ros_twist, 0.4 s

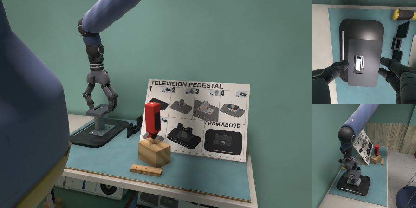R 873 57 960, 1 -1 -100, -21 -98 1, 79, tips 0 -52 177, 15 51 178, -15 50 178. Base. Camera -116 -339 1290, 95 13 -29, 13 -99 -1

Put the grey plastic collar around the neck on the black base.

twist: {linear: {x: 0.000, y: -0.002, z: -0.030}, angular: {x: 0.02, y: -0.01, z: 0.00}}
gripper: {position: 0.065}
thumb: {thumb_x: 0.000, thumb_y: 0.000, thumb_z: 0.000}
index: {index_x: 0.000, index_y: 0.000, index_z: 0.000}
middle: {middle_x: 0.000, middle_y: 0.000, middle_z: 0.000}
cmd_vel: {linear: {x: 0.000, y: 0.000}, angular: {z: 0.000}}
